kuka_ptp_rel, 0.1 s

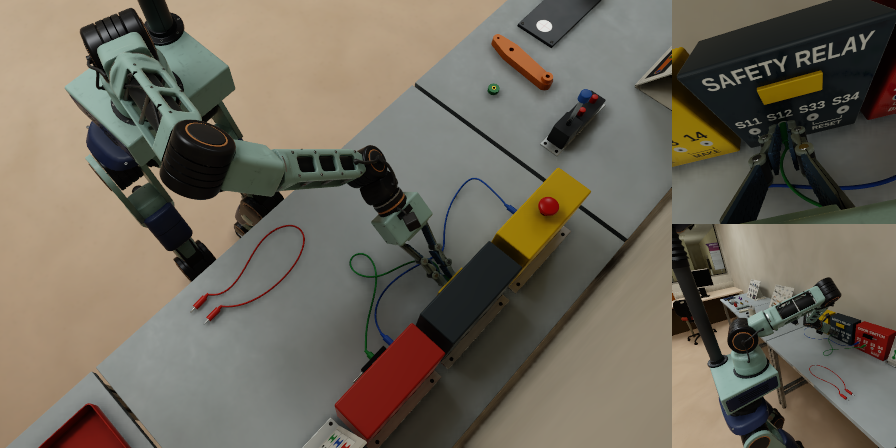R joints 18 72 51 103 -146 57 -60, 700 165 71, 80 -1 -59, -2 -100 0, 11. Torso joints 398. Base. Camera 823 -237 1174, -30 28 -91, 73 69 -3

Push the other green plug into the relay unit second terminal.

PTP_REL {A1 0.01, A2 0.03, A3 -0.02, A4 -0.03, A5 -0.06, A6 -0.06, A7 -0.01}
GRIP(33.6)
